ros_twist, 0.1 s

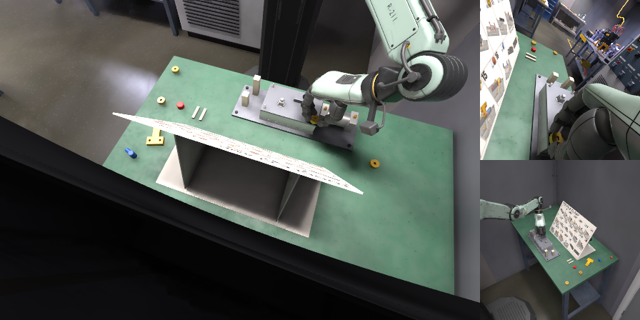R 589 206 898, -1 -2 -100, -47 -88 3, 13, tips 19 40 148, 31 71 150, 8 72 149, -13 52 68. Base. Camera 978 136 1405, -37 -14 -92, -33 94 -1

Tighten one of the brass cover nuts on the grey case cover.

twist: {linear: {x: 0.000, y: 0.000, z: 0.000}, angular: {x: 0.00, y: 0.00, z: 0.00}}
gripper: {position: 0.000}
thumb: {thumb_x: -0.023, thumb_y: -0.187, thumb_z: 0.071}
index: {index_x: 0.020, index_y: 0.102, index_z: 0.042}
middle: {middle_x: 0.004, middle_y: 0.070, middle_z: 0.038}
ring: {ring_x: 0.000, ring_y: 0.000, ring_z: 0.000}
cmd_vel: {linear: {x: 0.000, y: 0.000}, angular: {z: 0.00}}
